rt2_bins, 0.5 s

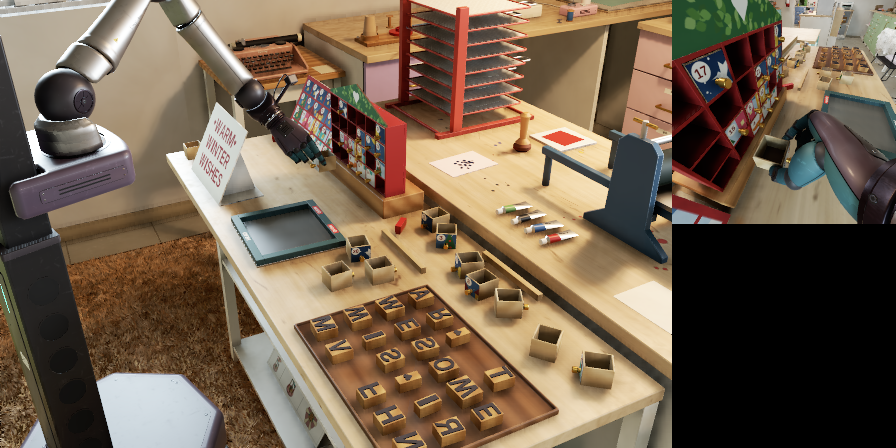R 620 -118 83, 56 -17 -81, -28 -96 1, 25, tips 15 18 124, 15 72 126, 7 45 62, -10 42 56, -22 42 51. Base. Camera -401 -1379 788, 57 67 -49, 75 -66 -3

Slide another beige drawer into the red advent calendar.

0 138 124 129 130 128 128 228 128 128 128 128 128 128 128 128 128 128 128 128 128 128 128 128 128 128
